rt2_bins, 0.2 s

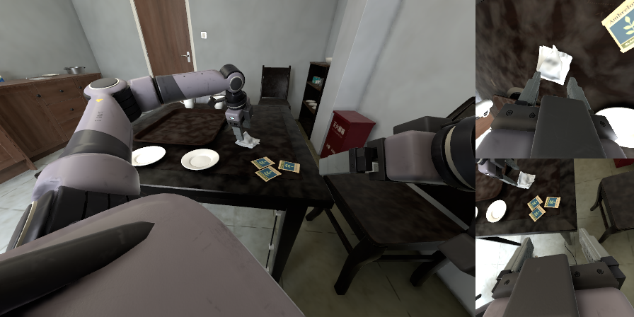R 407 121 913, 37 65 -67, 80 -59 -12, 94. L 487 512 826, 37 17 -91, -83 -39 -41, 55. Camera 113 70 1080, 52 66 -55, 79 -62 0

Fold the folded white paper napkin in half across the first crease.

0 128 128 128 128 128 128 1 138 131 132 112 163 126 65
